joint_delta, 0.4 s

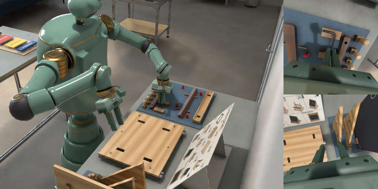R joints 90 82 -72 135 113 -116 94, 394 -379 285, 39 -20 -90, -13 -98 16, 40. L joints 55 37 -68 103 96 -110 -2, 432 168 42, 0 -4 -100, -99 11 0, 5. Torso joints 389. Base. Camera 753 -1193 1037, -25 79 -56, 95 32 2

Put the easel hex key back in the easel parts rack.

R496519501504483495483500 L497498491494488496505501 B500500500
